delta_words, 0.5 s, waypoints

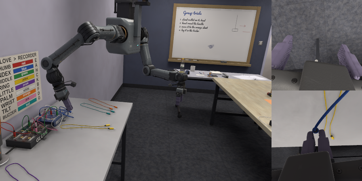R -377 483 1177, 37 93 5, -14 0 99, 11. L 382 561 1602, 0 100 0, -41 0 -91, 94. Base. Camera 1436, 1 29 96, 100 -5 0

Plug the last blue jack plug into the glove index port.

R left 155 up 23 near 64 tipnear 4 ccw 1 tipleft 30 close 11 L right 0
